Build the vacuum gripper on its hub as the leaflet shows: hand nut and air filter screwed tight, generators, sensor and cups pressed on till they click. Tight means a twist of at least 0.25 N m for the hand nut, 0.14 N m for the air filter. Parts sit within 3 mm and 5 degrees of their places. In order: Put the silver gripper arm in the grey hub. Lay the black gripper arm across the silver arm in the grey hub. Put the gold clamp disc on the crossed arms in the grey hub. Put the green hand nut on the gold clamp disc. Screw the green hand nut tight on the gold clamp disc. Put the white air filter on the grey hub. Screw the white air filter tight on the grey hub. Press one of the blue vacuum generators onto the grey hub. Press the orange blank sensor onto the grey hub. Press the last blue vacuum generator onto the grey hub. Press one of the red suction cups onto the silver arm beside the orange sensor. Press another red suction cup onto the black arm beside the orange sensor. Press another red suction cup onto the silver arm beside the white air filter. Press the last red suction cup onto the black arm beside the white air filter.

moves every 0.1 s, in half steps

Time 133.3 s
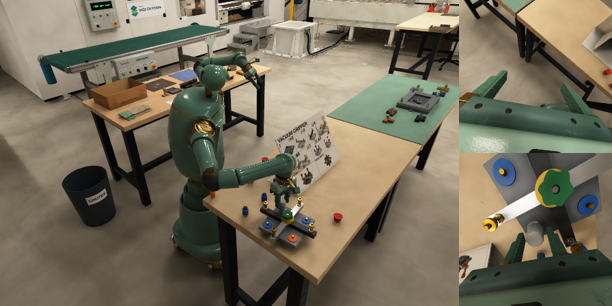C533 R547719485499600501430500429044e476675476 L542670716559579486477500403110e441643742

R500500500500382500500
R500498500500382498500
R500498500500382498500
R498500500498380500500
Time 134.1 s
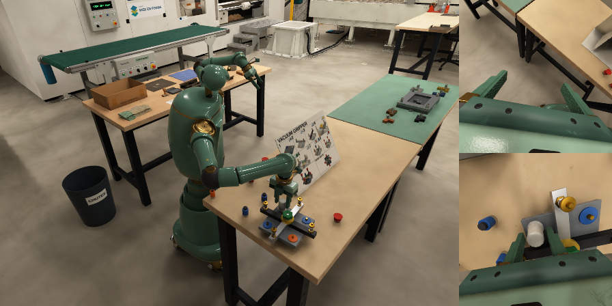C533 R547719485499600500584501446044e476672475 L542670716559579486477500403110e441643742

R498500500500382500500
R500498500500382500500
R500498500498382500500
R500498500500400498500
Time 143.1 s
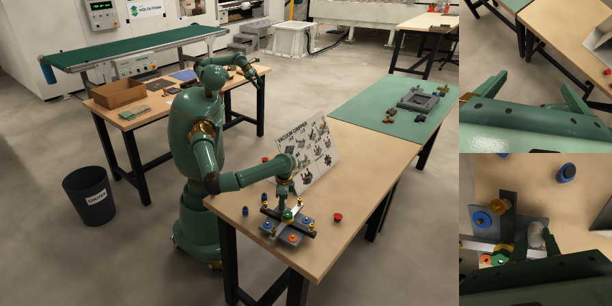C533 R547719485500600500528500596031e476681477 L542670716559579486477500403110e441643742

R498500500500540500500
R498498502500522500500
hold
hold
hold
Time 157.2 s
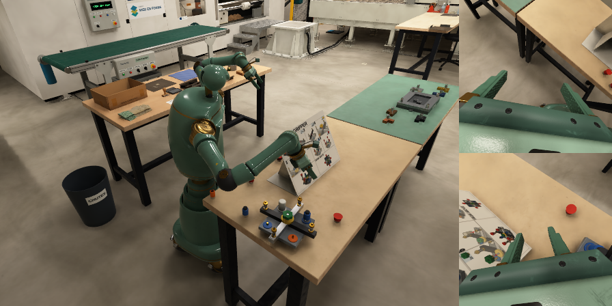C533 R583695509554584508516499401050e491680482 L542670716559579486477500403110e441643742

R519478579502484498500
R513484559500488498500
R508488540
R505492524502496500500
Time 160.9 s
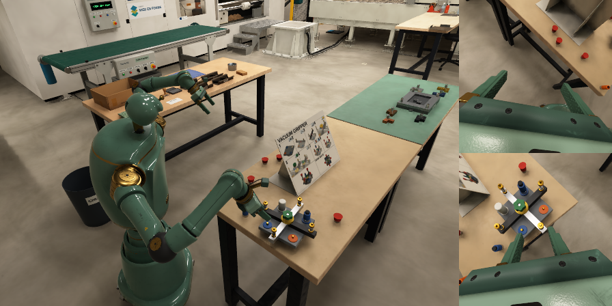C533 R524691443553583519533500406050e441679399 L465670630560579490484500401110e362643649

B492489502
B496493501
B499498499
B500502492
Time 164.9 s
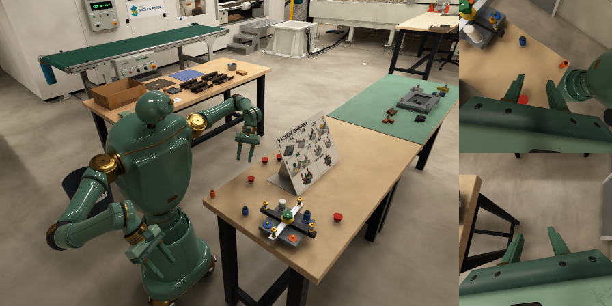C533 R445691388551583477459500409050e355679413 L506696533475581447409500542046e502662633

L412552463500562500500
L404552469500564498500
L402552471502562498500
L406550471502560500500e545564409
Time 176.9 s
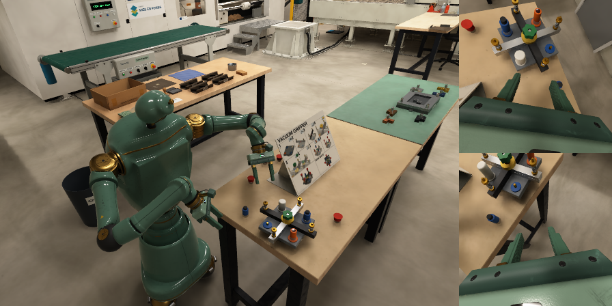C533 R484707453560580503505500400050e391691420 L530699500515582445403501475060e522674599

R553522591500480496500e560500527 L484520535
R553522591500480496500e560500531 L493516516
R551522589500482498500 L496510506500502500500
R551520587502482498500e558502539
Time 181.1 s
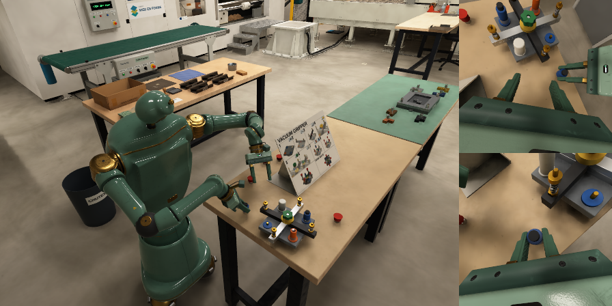C533 R509725487560578517528500404027e416695439 L528703504513583445403500477060e520675605

Re502480492
hold
hold
R498498500
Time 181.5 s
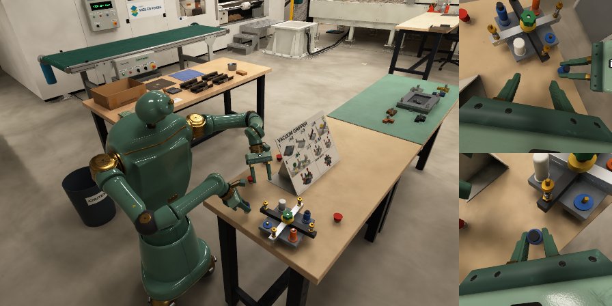C533 R510723486561578517527500404027e417692438 L528703504513583445403500477060e520675605

R502492492500504500500
R509482475500508500500
R519470455500512500500
R528462436500518500500
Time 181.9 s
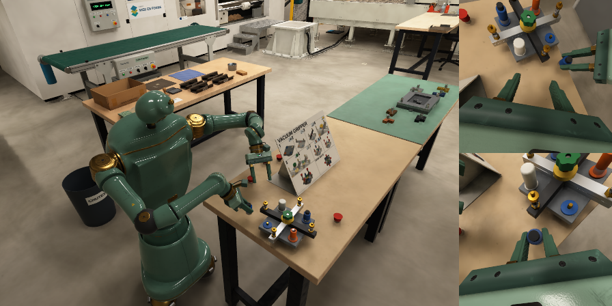C533 R513719479561578512520500402027e417690437 L528703504513583445403500477060e520675605

R532462426500522498500
R532464424500522498500
R526472434500518500500
R519486453500512500500
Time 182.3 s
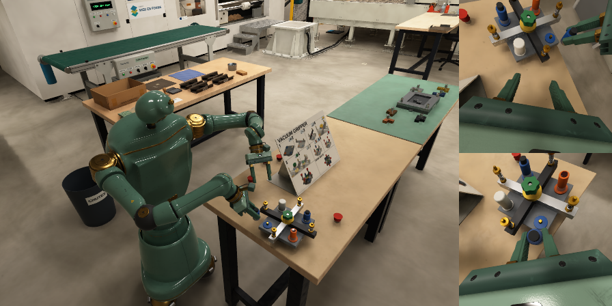C533 R520713464562578504506501400027e419684436 L528703504513583445403500477060e520675605

R513498473
R505506488
R500506498
hold
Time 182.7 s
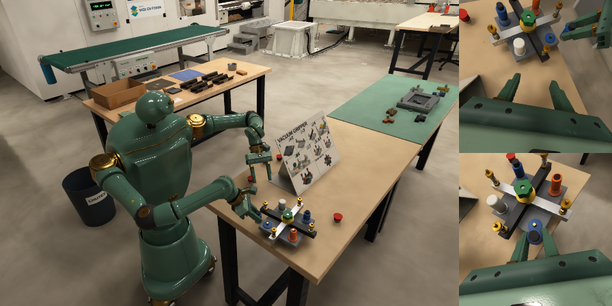C533 R521714461563578503504500400027e419684437 L528703504513583445403500477060e520675605

hold
R498500500
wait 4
R510500501
R520500503
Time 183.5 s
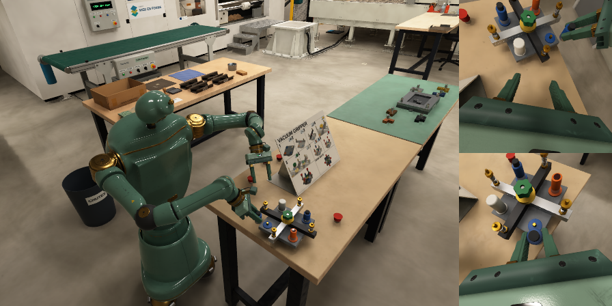C533 R522714461563578503505500400027e420684437 L528703504513583445403500477060e520675605

R530502504
R534502504
R532502504
R524500503
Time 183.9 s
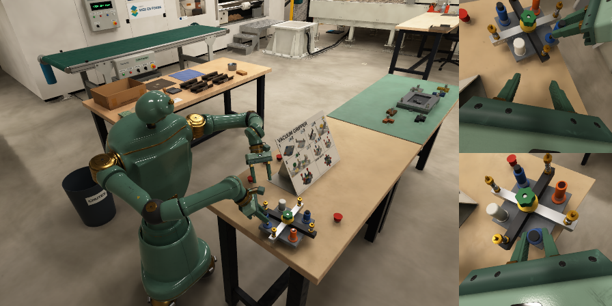C533 R529715462563578503505500400027e425683443 L528703504513583445403500477060e520675605

R512504501
R504508500 L498498500
R500512500
R498514500
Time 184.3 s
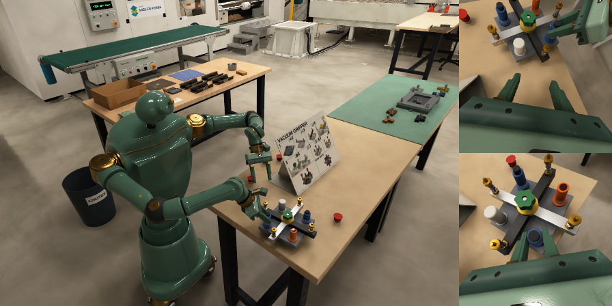C533 R531717462563578503505500400027e426684445 L528703504513583445403500477060e520675605

R498514500
R498512500
R498512500
R498512500
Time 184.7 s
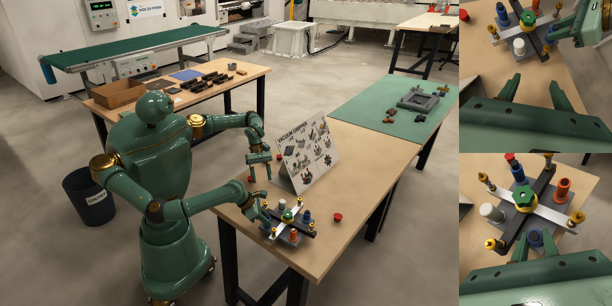C533 R531719462563577503505500400027e426685445 L528703504513583445403500477060e520675605

R498510500
hold
hold
R498502500
R498496500
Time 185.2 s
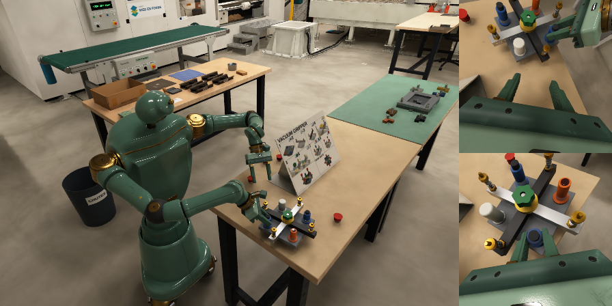C533 R531720462563577503505500400027e426686445 L527703504513583445403500477060e520675605

hold
hold
hold
hold
R498496500500500500533
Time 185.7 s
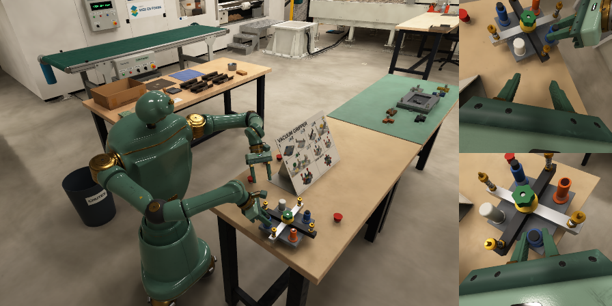C533 R531720462563577503505500400027e426685445 L528703504513583445403500477060e520675605

hold
hold
hold
R498490502 L500488504500498500500
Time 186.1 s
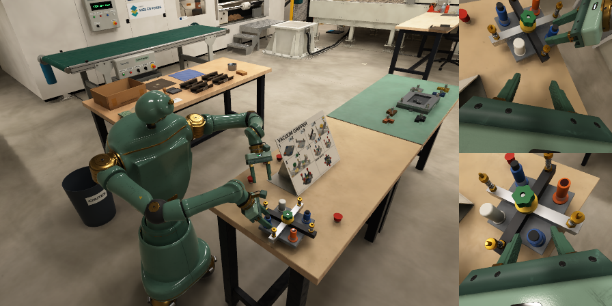C533 R531719462563577503505500400060e426685445 L528703504513583445403500477060e520675605

R496470500 L500464508500492500500
R483456489500502502500 L499444526500486500500
R460452470500504502500 L501438552500482500500
R441458455500506502500 L502444578500480500500
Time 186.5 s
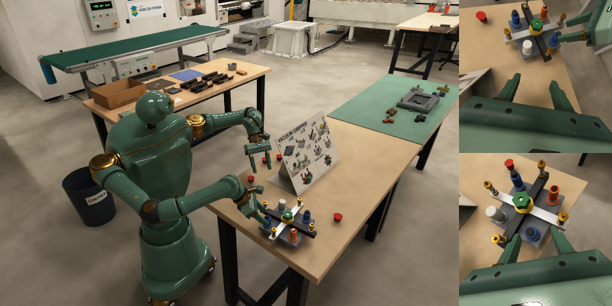C533 R525710458563578502503500400060e423681440 L528692512519583447406500466060e519671608

R427464444500506502500 L499460596500478500500
R418470439500508504500e434496440 L500476606500478500500
R416472435500508504500 L498488612502478500500
R416476435500508504500 L502496612502478500500
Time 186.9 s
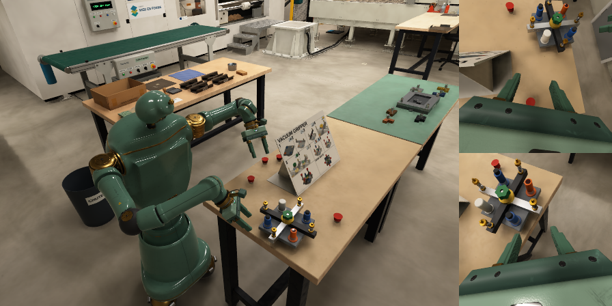C533 R508704445561579498497500400060e409679427 L528687535528582450413500451060e507665628

R416476435500510506500 L506502612500478500500
R416474435500510506500 L514504611500476500500
R416472435500510504500 L524504611502476500500
R416474435502510504500 L536508606502478500500e413488547
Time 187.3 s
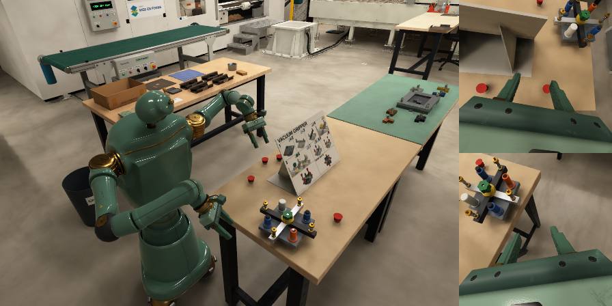C533 R491698431559580493489500401060e393676418 L532688559536582456422500437060e485659646

R416476433502508506500 L546514600500478500500e428498534
R418476435500508506500 L553520595500476500500e443500523
R420474436500508504500 L559526593502476500500e461500514
R429478444500506504500 L561538587502478500500
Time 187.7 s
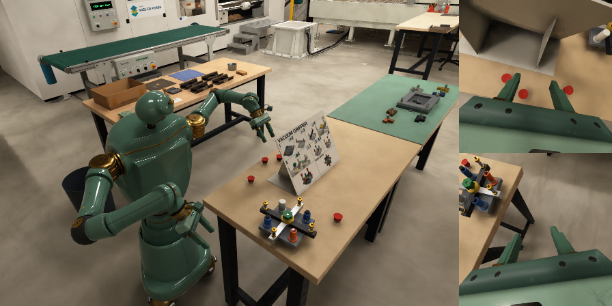C533 R474693417556582490483500401060e377673413 L544693579543582462434500425060e472659651

R443484457500504502500 L561548579500478500500
R462490472 L556562569500476500500
R477494481500502502500 L547576555502476500500
R487496491 L532578538502480498500
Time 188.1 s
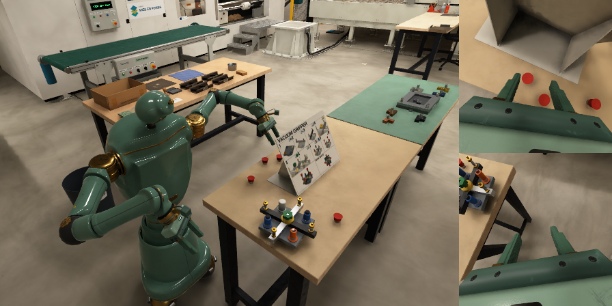C533 R466691411555583490482500402060e369672412 L555707593548582470447499415060e470659652

L517564519500486498500e506514500
L508546508500490498500
L504528502502492500500
L500516500
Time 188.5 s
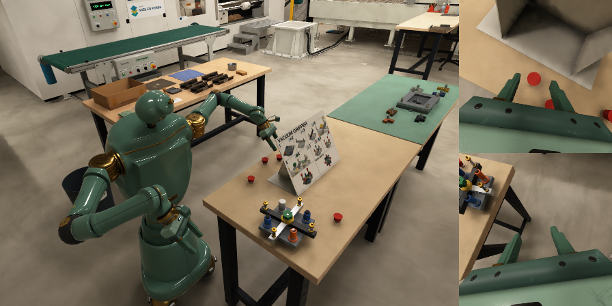C533 R466691411555583490481500402060e368671412 L557716595551582474454500411060e471661652

hold
hold
hold
L506512496
L514528493
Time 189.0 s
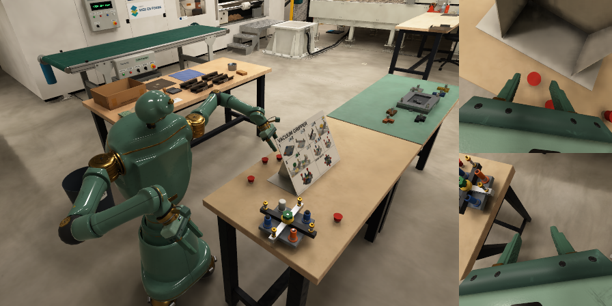C533 R466691411555583490481500402060e368671412 L557718594551582474454500411060e472662652

L518542491
L518550491
L512554493
L506550496e514516495
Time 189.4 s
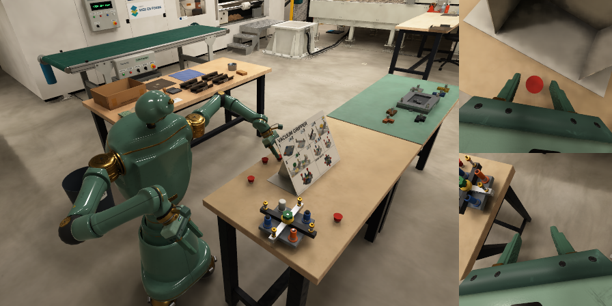C533 R466691411555583490481500402060e368671412 L561728593550582474453500411060e478663650

L502540498
L500528498
L498514502
hold
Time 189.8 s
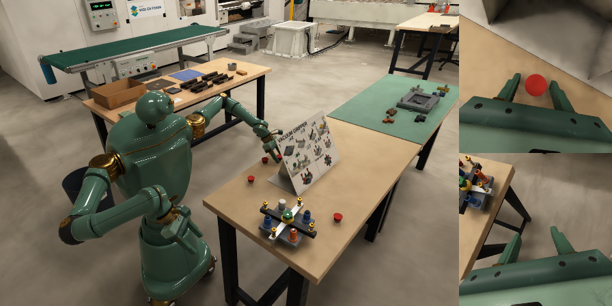C533 R466691411555583490481500402060e368671412 L561735592551582474453500412060e479665649

hold
L500500500498500500500
hold
hold
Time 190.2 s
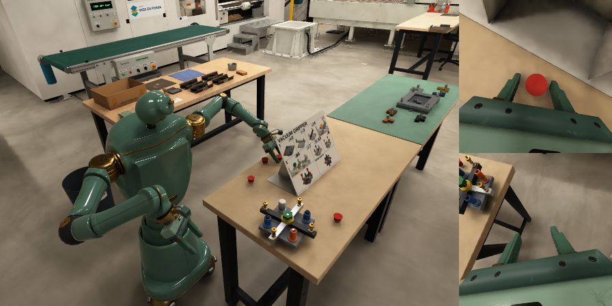C533 R466691411555583490481500402060e368671412 L561735592550582473453500411060e479665649

hold
hold
L500498500
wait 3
L500500500500500500460
L500500500500500500460
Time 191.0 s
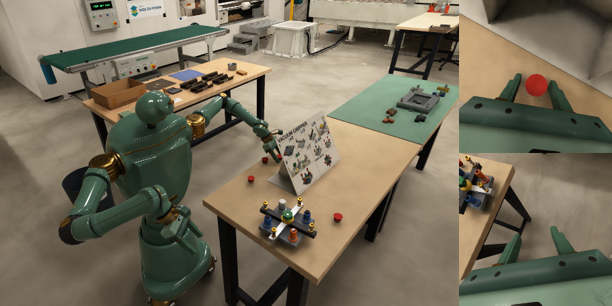C533 R466691411555583490481500402060e368671412 L561735592551582473454500411040e479665649

L500498500500500500460
L500498500500500500490
L498490500500500500490
L498476500500500500490
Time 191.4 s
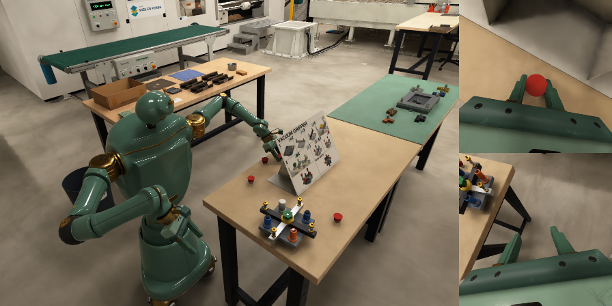C533 R466691411555583490481500402060e368671412 L561734592551582473454500411034e479665649

L498462498
L496456494500504500500
L496464494
hold
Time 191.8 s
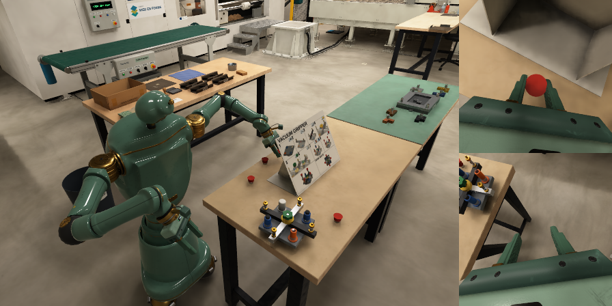C533 R466691411555583490481500402060e368671412 L560726591550582472452500412034e477664650

hold
hold
hold
L495478488500502500500
L488456473500506500500
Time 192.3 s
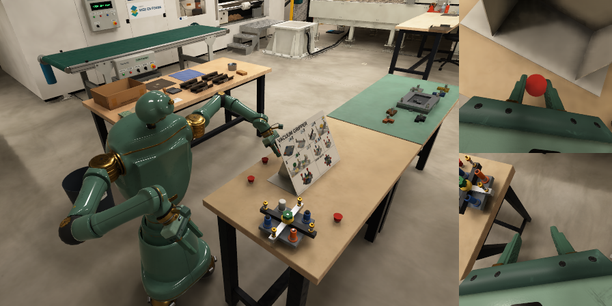C533 R466691411555583490481500402060e368671412 L560724590550582472452500412034e477663650

L477444449500510500500
L468442428500512500500e514500495
L461452414500514500500e527506488
L457462406500516500500
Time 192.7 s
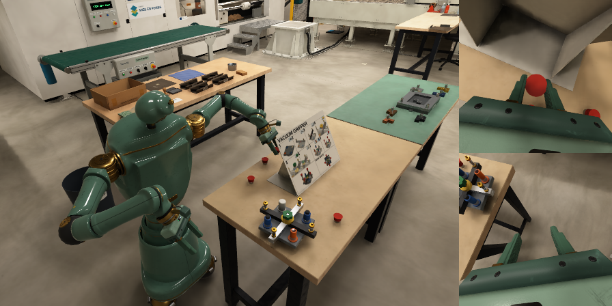C533 R466691411555583490481500402060e368671412 L554713576548582468445500417034e481663648

L452470403500518500500
L450478401500518500500
L454482398500518500500
L456482398498520500500
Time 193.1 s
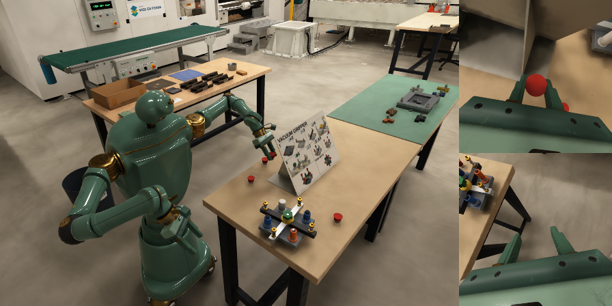C533 R466691411555583489481500402060e368671412 L544708555543582463434501425034e492664642

L458482396498520500500
L462482394500520500500
L470482394500520500500
L476482391498518500500
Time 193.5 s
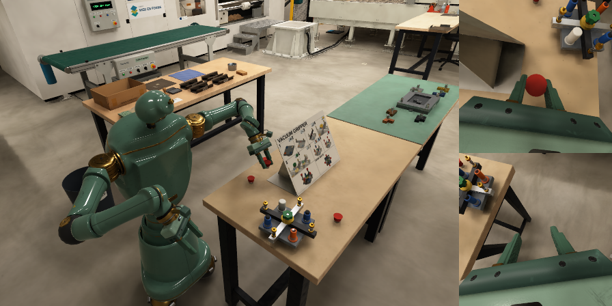C533 R466691411555583489481500402060e368671412 L537704532537582457424500435034e508667627

L482482391498518500500
L486482391500518500500e556504401
L490482390500518500500
L494482390498518500500
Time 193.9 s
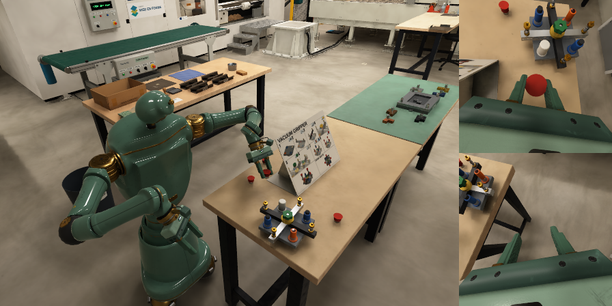C533 R466691411555583489481500402060e368671412 L534700508531582452416500446034e520668605

L498484392498516500500
L500482394498516498500
L500484392498516498500
L500484390498514500500
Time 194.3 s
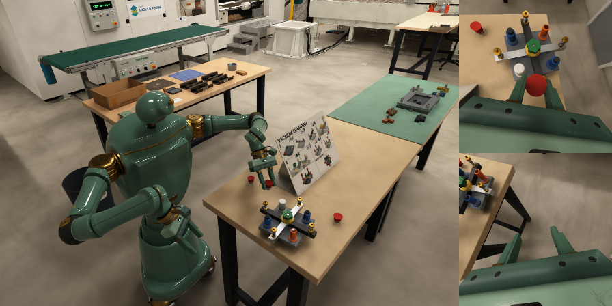C533 R466691411555583489481500402060e368671412 L534697484524582449410500457034e525668582

L498486392498512500500
L496488392498512498500
L494500398498512498500
L493514410498510500500
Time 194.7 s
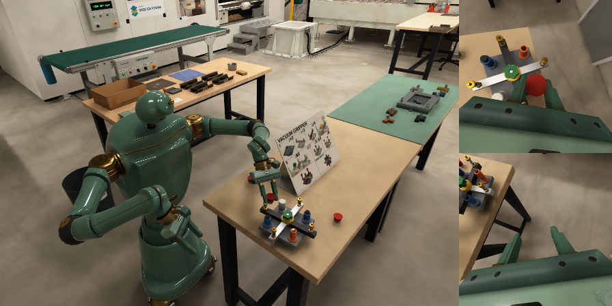C533 R466691411555583489481500402060e368671412 L533696460519582447406500466034e523667560

L494530438498508500500
L498536466
L501530488498502498500
L502518500
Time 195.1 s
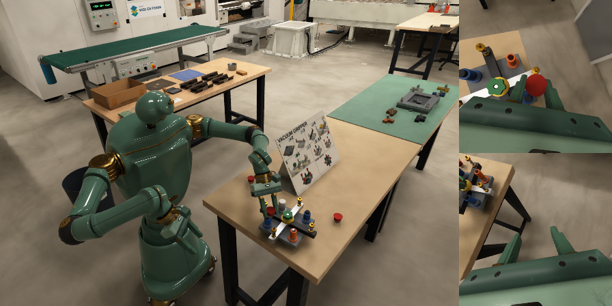C533 R466691411555583490481500402060e368671412 L532702451517582446405500470034e521670552

L500508502
hold
hold
hold
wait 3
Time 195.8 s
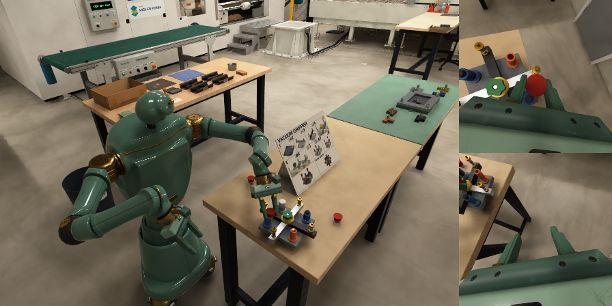C533 R466691411555583490481500402060e368671412 L532703451517582445405500470034e521671552

L502500494
L503502486
L505504480
L507504476
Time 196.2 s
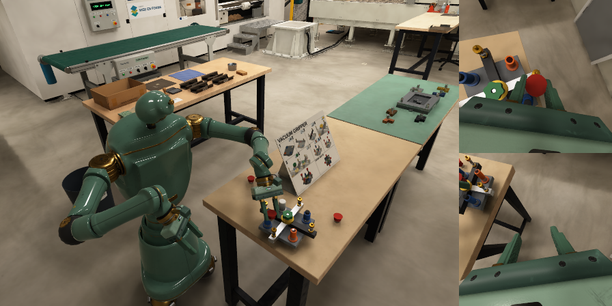C533 R466691411555583490481500402060e368671412 L533704448517582446405500470034e520671550

L507502474
L506502472
L505502476
L503504484
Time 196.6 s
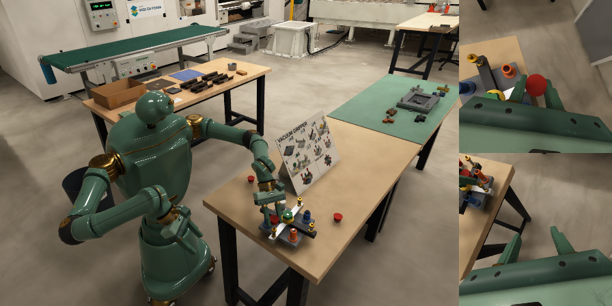C533 R466691411555583489481500402060e368671412 L534705442517582446405500470034e518671544

L502506492
L502508498
L500510500
L498510502
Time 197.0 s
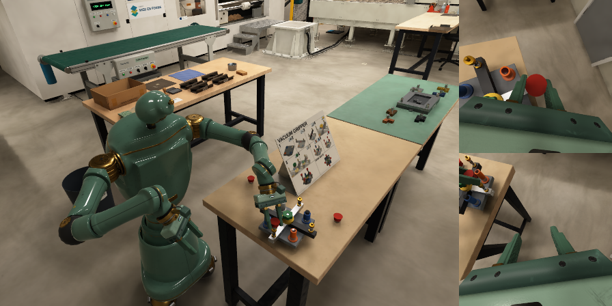C533 R466691411555583490481500402060e368671412 L535707441517582445405500470034e517672542

L498510502
L500510502
L500514502
L500512502
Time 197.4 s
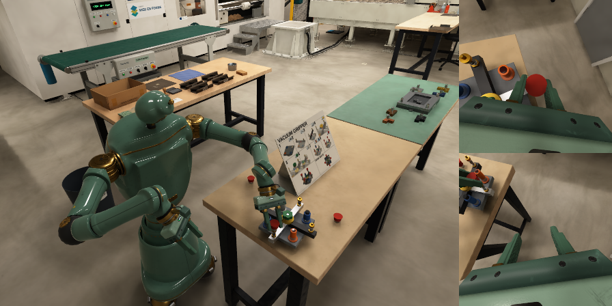C533 R466691411555583490481500402060e368671412 L535709441517582445405500470034e517673543

hold
hold
L500502502
L500498500
L500496500
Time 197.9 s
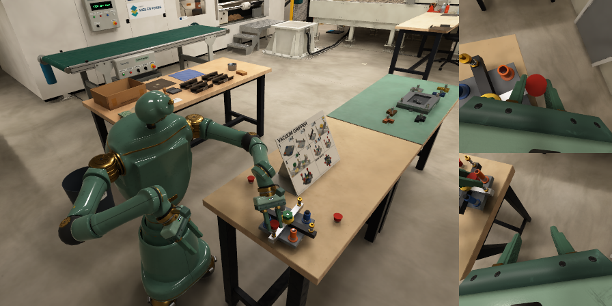C533 R466691411555583490481500402060e368671412 L535709441518582445405501470034e517673543

hold
hold
L500496502500500500518
hold
hold
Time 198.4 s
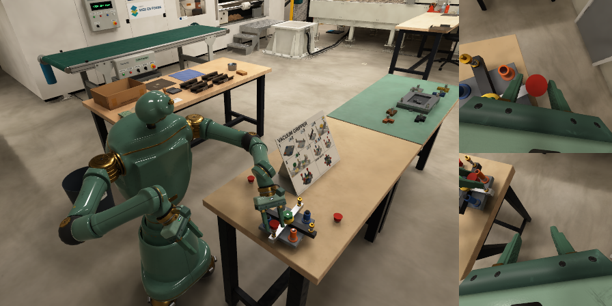C533 R466691411555583490481500402060e368671412 L535709441518582446405501470052e517673543

hold
L498488502
L496470504
L485456519500506500500
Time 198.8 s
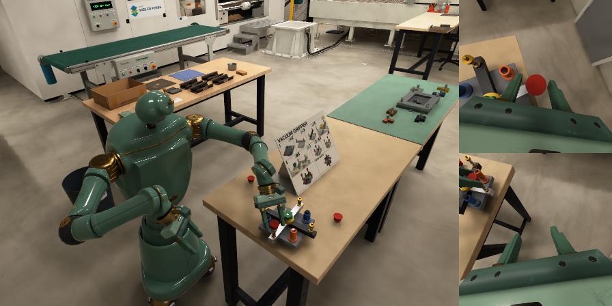C533 R466691411555583490481500402060e368671412 L534706441518582446405501470052e517672543

L466456542500512500500
L452464565500516500500
L441472581500520500500
L433478588502524502500
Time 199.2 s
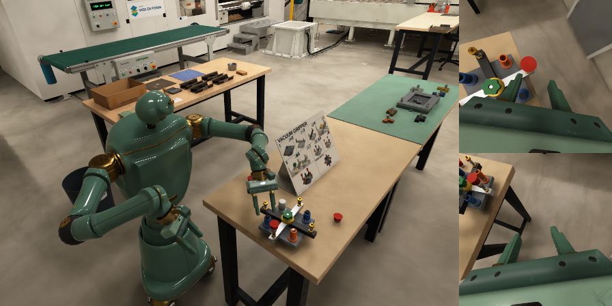C533 R466691411555583490482500402060e368671412 L525699454512582444402501481052e522669555

L429480590502526502500
L429482592502528502500
L429484592502528500500
L429484592502526500500
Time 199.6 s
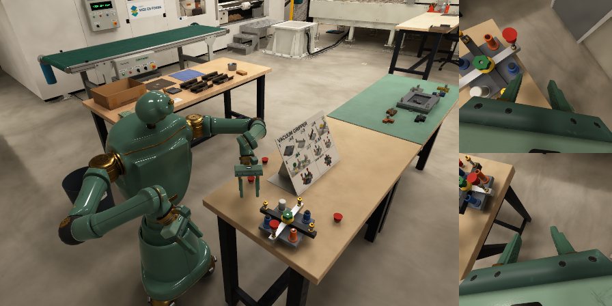C533 R466691411555583490481500402060e368671412 L510695473501582443400501500052e525668572

L431482590502524502500
L438484580504520502500
L452490565504516500500
L466492544502510500500
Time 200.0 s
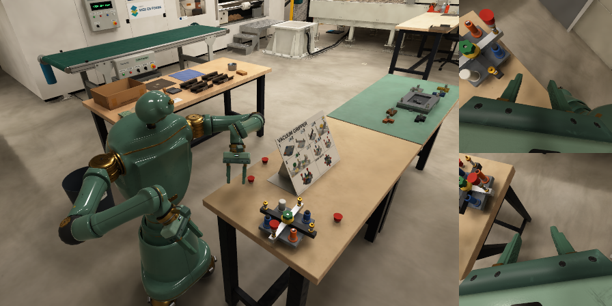C533 R466691411555583490481500402060e368671412 L497691489493583444401501514052e525667585

L480496527
L489498515500502502500
L494498506500502502500
hold
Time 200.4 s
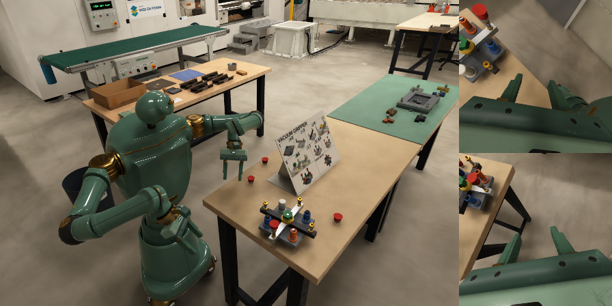C533 R466691411555583490481500402060e368671412 L495691493491583444401500517052e525667588

hold
hold
B500499502
B499496510
